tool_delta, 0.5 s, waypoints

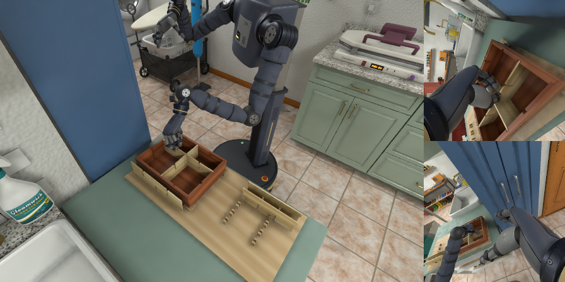R -181 404 1057, 36 53 -77, -93 13 -34, 96, tips 15 -12 123, 21 106 124, 4 106 125, -13 107 122, -28 104 102. L -134 704 682, 30 91 -28, 77 -6 63, 8, tips 18 -39 123, 21 -63 124, 4 -60 122, -10 -40 66, -21 -39 60. Base. Camera 809, 1 70 71, 100 -1 0

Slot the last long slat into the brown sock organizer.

R500499500 L452451472498535499511t498508501i502500501m502496503r500500499l499500500 B500500500
